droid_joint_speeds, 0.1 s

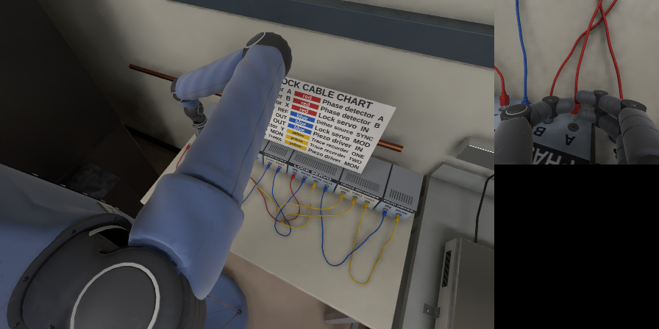R joints 88 -8 -124 84 -68 0 88, 658 154 35, 2 -20 -98, -7 98 -20, 2, tips 0 -15 159, 15 8 160, -15 12 160. Torso joints 941. Base. Camera 135 -369 1001, 45 31 -84, 47 -88 -7

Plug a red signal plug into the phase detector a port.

[0.02, -0.03, -0.02, 0.04, 0.00, -0.14, 0.09, 1.00, 0.000, 0.000, 0.000, 0.000, 0.000, 0.000, 0.000, 0.000, 0.000, 0.000, 0.000, 0.000, 0.00]
